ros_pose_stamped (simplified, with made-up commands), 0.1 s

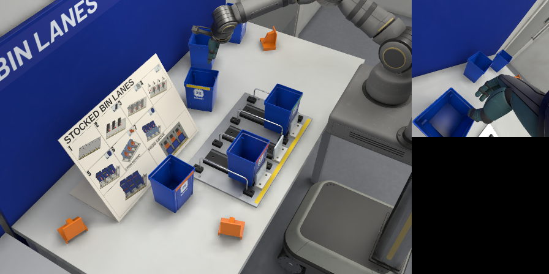R 610 134 177, 13 27 -95, 35 -91 -20, 27, tips 13 20 104, 18 59 106, 3 59 105. Base. Camera -32 1212 1159, 35 -57 -74, -86 -52 -1
pose: {position: {x: 0.6105, y: 0.1338, z: 0.1769}, orientation: {x: -0.974, y: -0.171, z: -0.090, w: 0.121}}
gripper: {position: 0.0267}
thumb: {thumb_x: 0.0126, thumb_y: 0.0197, thumb_z: 0.1042}
index: {index_x: 0.0179, index_y: 0.0589, index_z: 0.1057}
middle: {middle_x: 0.0034, middle_y: 0.0591, middle_z: 0.1054}
base: {forward: 0.0000, left: 0.0000, turn_left: 0.000}

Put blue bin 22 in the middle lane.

pose: {position: {x: 0.6320, y: 0.1370, z: 0.1552}, orientation: {x: -0.970, y: -0.184, z: -0.103, w: 0.124}}
gripper: {position: 0.0269}
thumb: {thumb_x: 0.0126, thumb_y: 0.0190, thumb_z: 0.1041}
index: {index_x: 0.0179, index_y: 0.0590, index_z: 0.1057}
middle: {middle_x: 0.0039, middle_y: 0.0593, middle_z: 0.1053}
